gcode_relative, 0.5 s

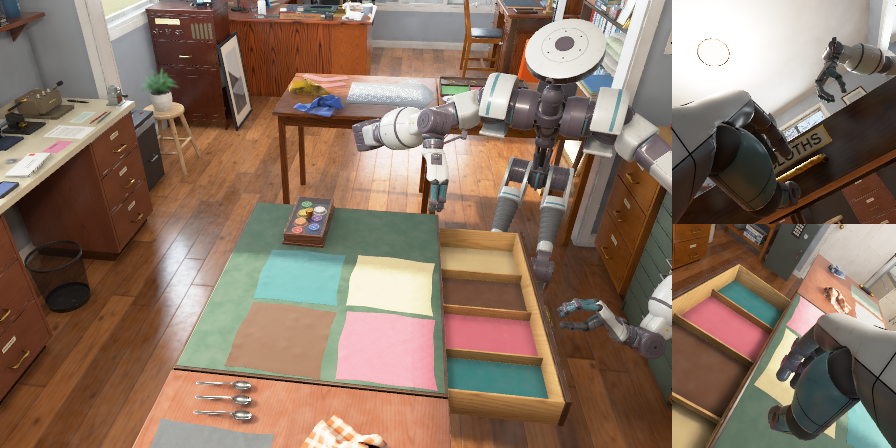R 642 -248 984, -1 0 -100, 94 34 0, 34, tips 21 31 153, 30 85 154, 6 85 154. L 694 207 714, 30 -91 -27, -8 26 -96, 34, tips 21 -31 153, 30 -85 154, 5 -86 154. Base. Camera 2082 96 1849, -75 -37 -55, -44 90 0

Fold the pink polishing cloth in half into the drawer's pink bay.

T1 G91 G1 X0.0 Y0.0 Z0.0 A0.0 B0.0 C0.0 S34.2
T2 G91 G1 X-0.1 Y4.1 Z43.9 A4.5 B1.8 C4.0 S50.3
T2 M100 (thumb) 0.1 8.3 0.0
T2 M100 (index) -0.1 -8.3 -0.3
T2 M100 (middle) -0.3 -7.4 0.4
